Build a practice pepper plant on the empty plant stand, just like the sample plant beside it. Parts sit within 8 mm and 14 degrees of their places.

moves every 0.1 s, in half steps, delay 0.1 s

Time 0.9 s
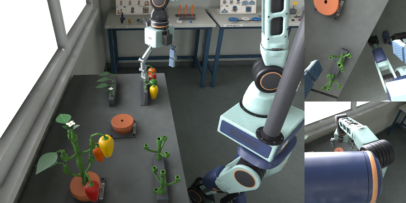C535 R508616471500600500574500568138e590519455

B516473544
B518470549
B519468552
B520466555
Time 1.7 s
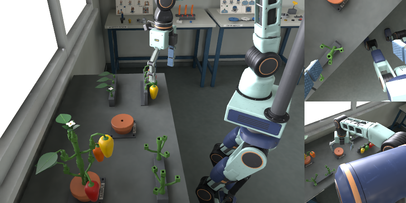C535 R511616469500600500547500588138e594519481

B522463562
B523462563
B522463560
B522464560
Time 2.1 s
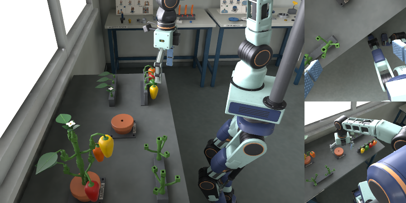C535 R513616468500600500530500595138e592519495

B521465558
B520467554
B518469551
B517471548
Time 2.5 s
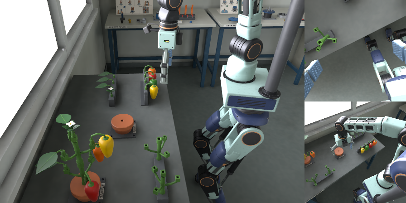C535 R515616468500600500516500599138e590519505

B516473544
B514476539
B512479534
B510482529
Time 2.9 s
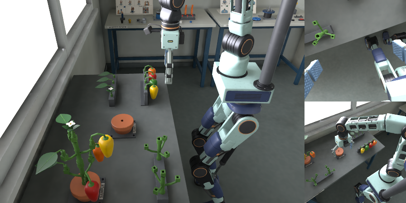C535 R517616467500600500502500600138e585519516

B508486523
B506489518
B504493512
B502497505
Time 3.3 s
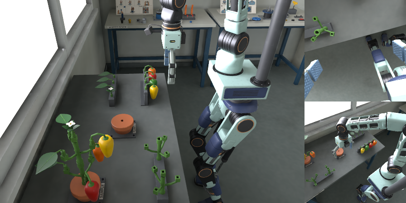C535 R517616467500600500496500600138e582519520

hold
hold
hold
R497514486500500500460
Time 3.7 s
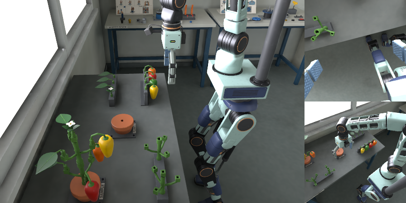C535 R517616467500600500496500600138e582519520

R493530471500500500460
R487550451500498500460
R484562439500498500460
R483568433500498500460
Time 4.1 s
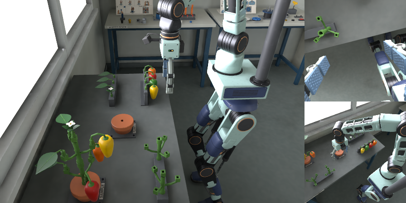C535 R515625458500600500495500600099e574522513

R483568431500498500460
R483568433498498502460
R483568431498498502470
R485566431
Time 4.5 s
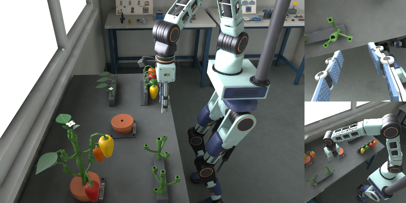C535 R511640443500600501494499600041e563529500

R485564433
R486552447
R490536463
R494516481
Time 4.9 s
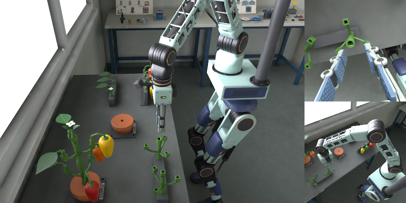C535 R508651432500600501494499600040e557536491

hold
hold
R500500500
R500504500
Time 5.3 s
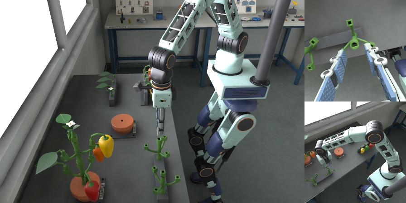C535 R508652431500600500494500600040e556538489

R500520500
R498538498500502498500
R498554498500504498500
R498560498498504500500
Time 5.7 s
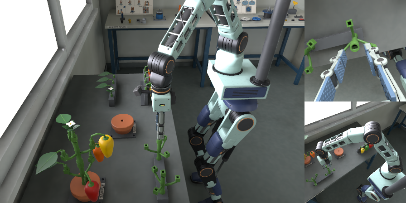C535 R507658431501600500494500600040e555540488

R502550500
R502534500
R500516500
hold
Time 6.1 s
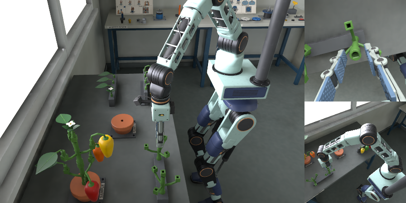C535 R507667431500600500496500600040e552544485

hold
hold
R500500500500500500460
hold
hold
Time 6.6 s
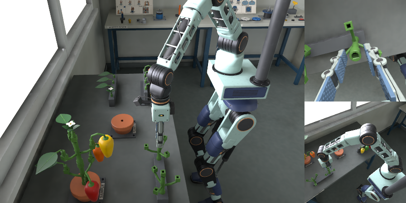C535 R507667431500600500496500600029e552544485

hold
hold
hold
R500490500
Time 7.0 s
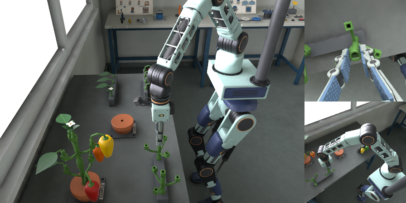C535 R507667431500600499496501600022e552544485

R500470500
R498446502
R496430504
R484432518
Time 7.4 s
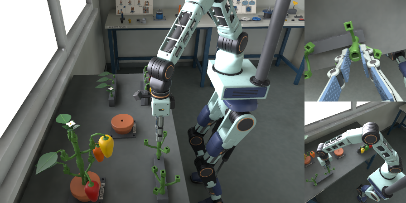C535 R507657431500600499496501600022e555540488

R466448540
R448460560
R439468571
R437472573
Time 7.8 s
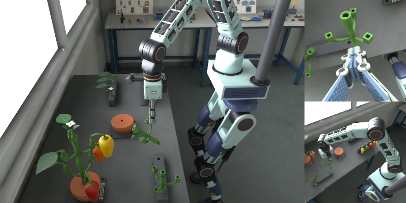C535 R497647443500600499496501600000e554536496

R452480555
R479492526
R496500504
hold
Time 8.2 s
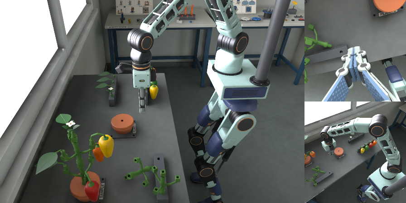C535 R491645450500600499496501600000e552535500

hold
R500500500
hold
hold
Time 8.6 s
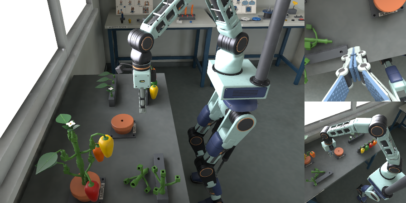C535 R491645450500600500496500600000e552535499

hold
R500500482500512502531
R498500464498524502500
R499506452498534504500
R497514452499540506500
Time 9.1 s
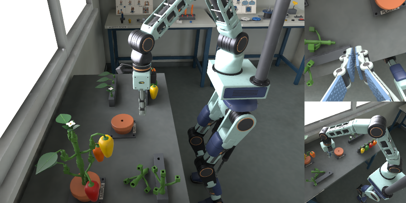C535 R491645445499600499508501600017e552537495

R499518454499542506500
R499518456497544506500
R498516460497544506500
R498516462495544507500
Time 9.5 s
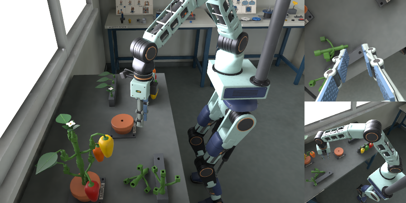C535 R491649435494600499539503592031e554541488

R498518464495542507500
R498516466495544507500
R499516468494542505500
R499516468494544505500
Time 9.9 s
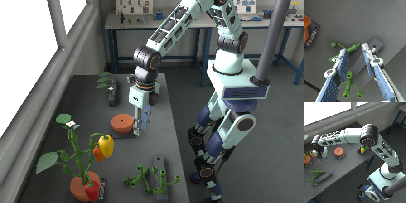C535 R490652427490599498566508574031e556544481

R496516466493544507500
R499518468493542507500
R499518470492542505500
R499518470492542505500
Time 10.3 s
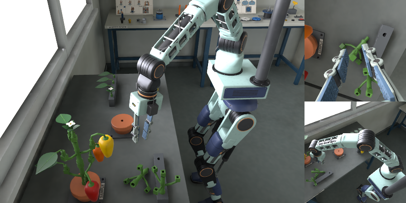C535 R490656420485599497586514548031e558548475

R499518468492542505500
R499520468490544505500
R497520468491544507500
R497522470491542507500
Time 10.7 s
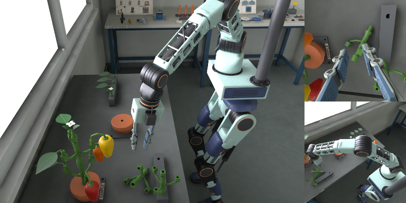C535 R489660414481598497597520517031e561553468

R499524468488542505500
R498526466488542505500
R496526466488542505500
R496530464488542505500
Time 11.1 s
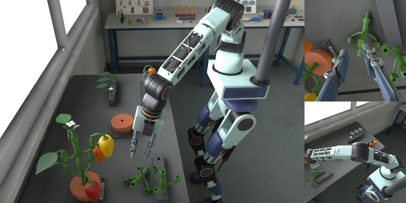C535 R489665407476597496597523488031e563558463

R494536464488542505500
R496542464486540503500
R495546470488530503500
R494542483494518503500e509544475
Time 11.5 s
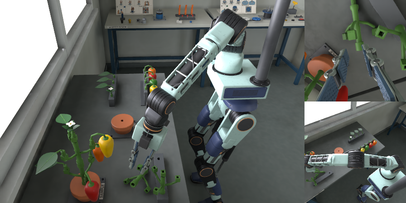C535 R488672399472596496587523457031e565567456

R497526490
hold
hold
R498500502
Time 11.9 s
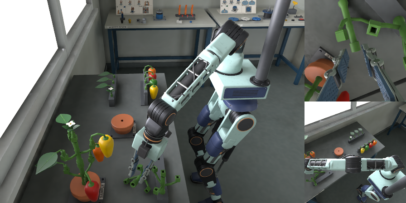C535 R487678397471596496583523449031e566574453

hold
hold
R498512500498500502500e507508493
R496526498496500504500e513516489
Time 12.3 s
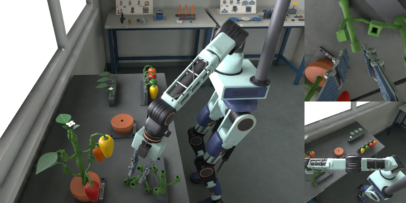C535 R486679397470595495583523449031e567574453

R494532499e507520491
R492528499498498502500e499518494
R492524499498498502500
R494522499
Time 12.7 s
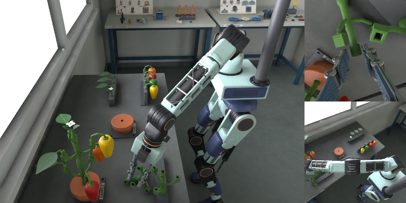C535 R485685397468595494583524450031e567578451

R494518499
R494516499
R498512498
R500504500
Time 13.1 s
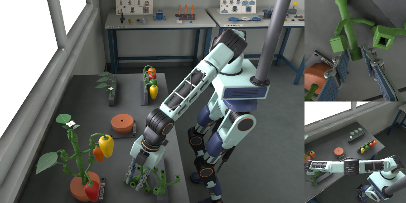C535 R484689396468595493583524450031e566581450

hold
hold
R500500500500500500480
hold
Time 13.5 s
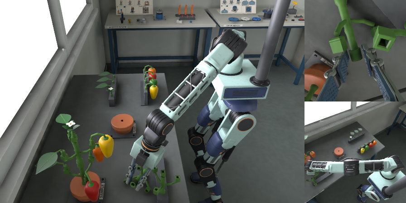C535 R484689396468595493583524450031e566581450

hold
hold
hold
hold
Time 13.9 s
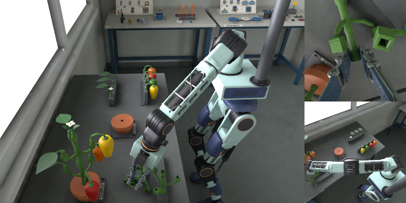C535 R484689396468595493583524450021e566581451

R500496500
R500480500
R500462502500498500500
R504458518502486498500
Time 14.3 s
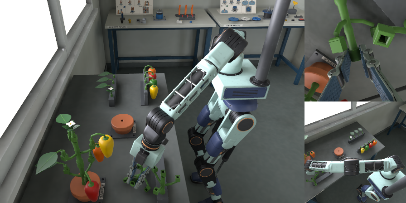C535 R484684397468594493583524450021e567578451

R506468534505474493500
R507482544505464493500
R506492542505460493500
R508496539503460494500
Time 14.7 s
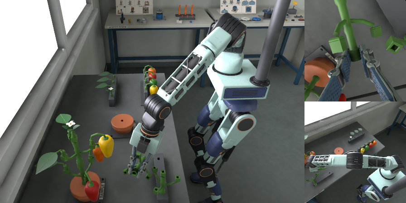C535 R485680405474596489594523473021e563567458

R506498536503460494500
R504500534503460494500
R506500534501460494500
R505500532500460496500
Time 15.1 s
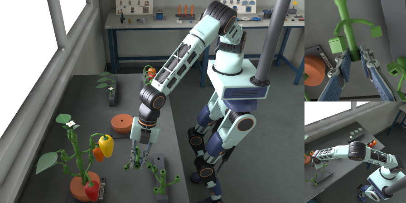C535 R487680412482597484598519502021e556560466

R505500532500460496500
R505500532500460496500
R505502532500458498500
R505502532498460498500
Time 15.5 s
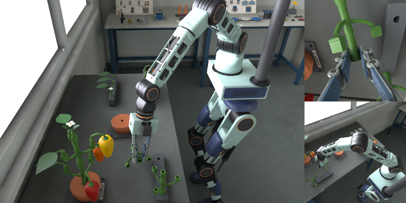C535 R488680419489597479593518532021e548555476

R505504532498460498500
R503502532496460498500
R506502534496458498500
R506504536494460499500
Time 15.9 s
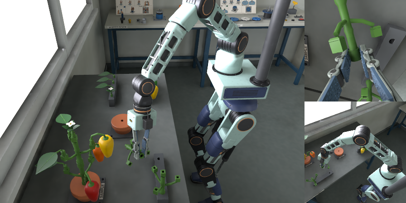C535 R489681426496597475579518558021e541553485

R506506538494460501500
R507508544492460501500
R507510544492462501500
R507516544494470501500
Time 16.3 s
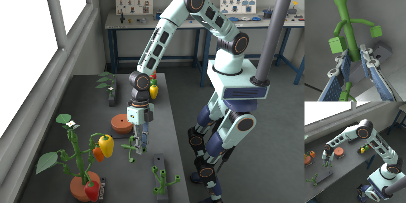C535 R491683435504595469559523578021e533553497

R506520538496480500500
R505520524498490500500
R501516508
R500516502
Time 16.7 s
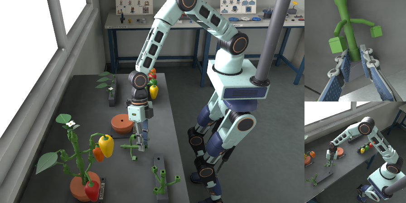C535 R491687440507594468551524582021e529555502

R498512500
hold
R500502500
hold
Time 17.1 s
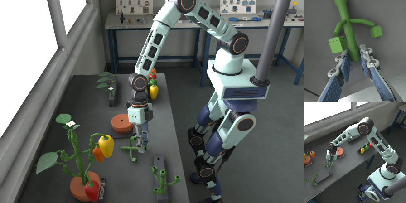C535 R491688440506595468551524582021e529556502

hold
R500500500500500500510
hold
hold
hold
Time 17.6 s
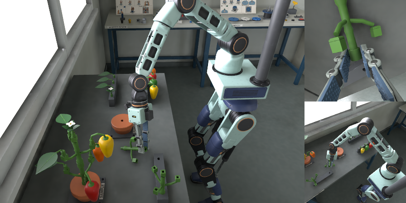C535 R491688440506595468551524582031e529556502

R500498502
R500488504
R499478508
R497470510
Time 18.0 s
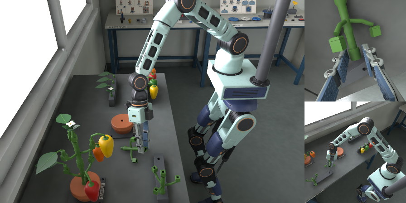C535 R491687441506595468551524582031e530554503

R497468510
R497470510
R499474508
R500486504
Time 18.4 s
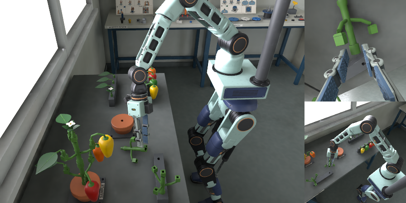C535 R491680443506595468551524582031e532550505

hold
R500500500
hold
R500498500502500502500
R504494498509500513500
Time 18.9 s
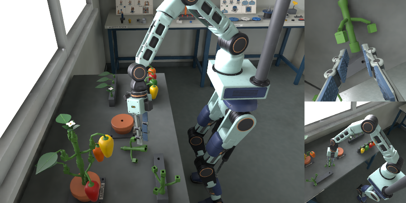C535 R491679444506595468551524582031e533549505

R509490493519502524500
R513492489525502531500
R513498489530502535500
R513500489530502537500e602492399
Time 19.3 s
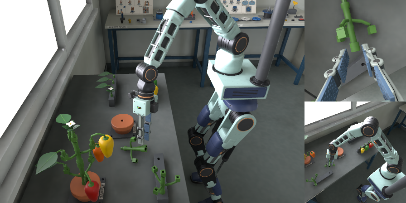C535 R493678442489598482548521585031e548544489

R513500489530504539500e606506398
R509502491530504539500
R509504489530502539500
R511504489530502539500
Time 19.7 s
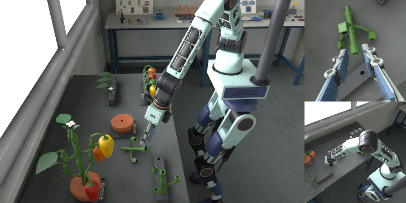C535 R495678440463593504545514588031e572548468

R509502489530504539500
R509502489530504539500
R511504489530502539500
R513506489530502541500
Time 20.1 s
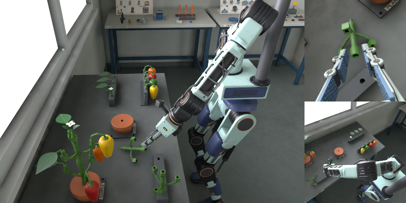C535 R497679438440577524544507589031e596566451

R513510489528502539500
R511518489521502530500
R509524489514502519500
R505516493507500509500
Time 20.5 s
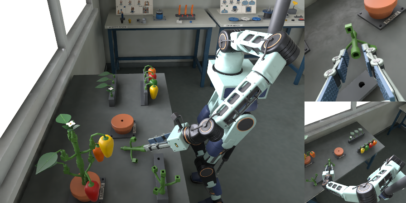C535 R500681435425555537545501589031e609587444

R502506498
R500500500500500500500
hold
hold
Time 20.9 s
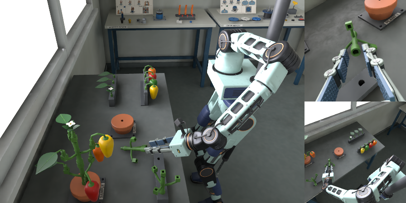C535 R500683435424552538545500589031e610589444

R485508508
R471516513
R467518514
R475516511
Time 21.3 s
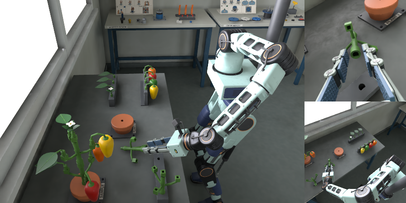C535 R496685437424552538545500589031e607591443

R477514510498498500500
R481514510
R489508507
hold
